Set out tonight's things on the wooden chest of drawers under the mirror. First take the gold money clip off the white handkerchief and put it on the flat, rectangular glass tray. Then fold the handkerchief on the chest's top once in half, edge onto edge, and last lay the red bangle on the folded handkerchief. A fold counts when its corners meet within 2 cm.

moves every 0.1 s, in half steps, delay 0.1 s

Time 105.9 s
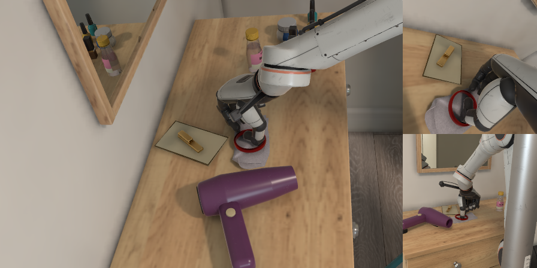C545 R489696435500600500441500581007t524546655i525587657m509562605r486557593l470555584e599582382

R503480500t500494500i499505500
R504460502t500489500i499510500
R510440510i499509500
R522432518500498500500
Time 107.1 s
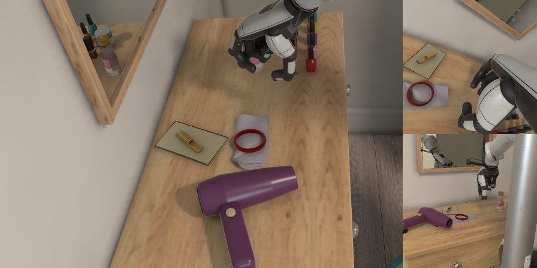C545 R506666451499600500418499558023t524536655i524597657m509562606r486557594l470555585e618579377

R516484513502492499500
hold
hold
hold
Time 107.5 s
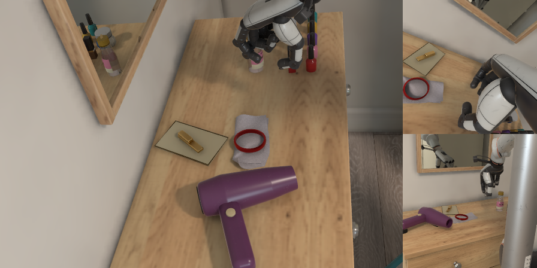C545 R509663454499600500415499553023t524536655i524597657m509562606r486557594l470555585e619579377

hold
hold
hold
hold
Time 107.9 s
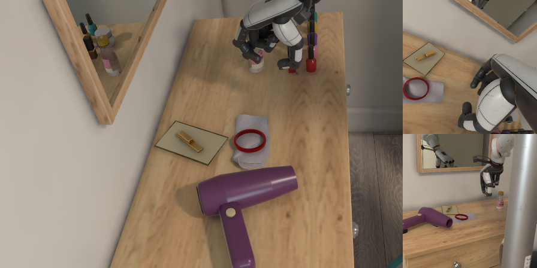C545 R509663454500600500415499553023t524536655i524597657m509562606r486557594l470555585e619579377

R503498500
hold
hold
hold
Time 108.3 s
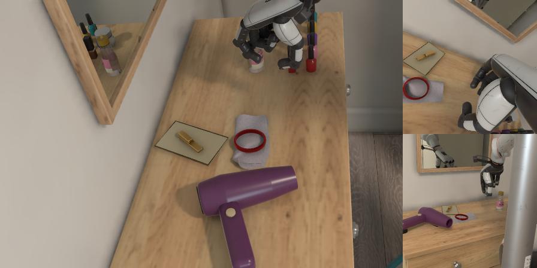C545 R509663454500600501415499553023t524536655i524597657m509562606r486557594l470555585e619579377

done
